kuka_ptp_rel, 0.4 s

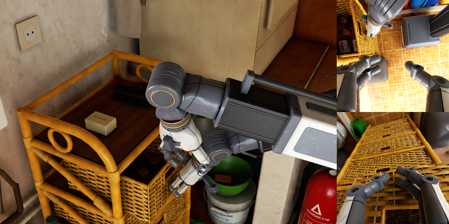R joints -35 75 133 -24 -57 -36, 603 117 856, 47 -8 -88, 17 99 0, 11, tips 0 -15 146, 12 14 147, -12 12 146. L joints 22 105 92 16 -114 -26, 496 281 1114, -5 -30 -95, -98 17 0, 45, tips 0 32 145, 12 -31 146, -12 -30 146. Torso joints 703. Camera 200 889 1698, 41 -72 -55, -87 -49 -1

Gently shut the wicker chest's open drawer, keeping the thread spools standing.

R: PTP_REL {A1 2.38, A2 0.91, A3 34.2, A4 1.07, A5 0.06, A6 -2.98}
R: GRIP(12.8)
R: SET_middle({middle_x 0.0, middle_y 1.3, middle_z 0.0})
L: GRIP(44.6)
